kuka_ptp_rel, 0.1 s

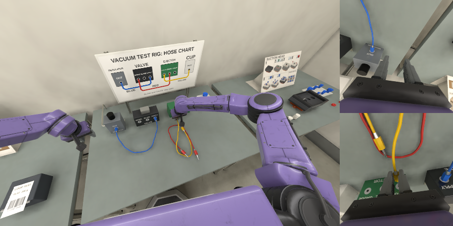R joints 93 33 63 88 -85 -63 71, 591 -144 60, 29 4 -96, -14 99 0, 16. L joints 158 45 4 124 82 49 -123, 470 344 179, 29 11 -95, -34 94 0, 40. Torso joints 806. Base. Head -10 50. Camera 126 -14 697, 63 -11 -77, -18 -98 0

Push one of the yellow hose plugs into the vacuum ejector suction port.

R: PTP_REL {A1 -0.15, A2 -0.66, A3 0.14, A4 -1.26, A5 0.62, A6 0.04, A7 -0.78}
R: GRIP(0.0)
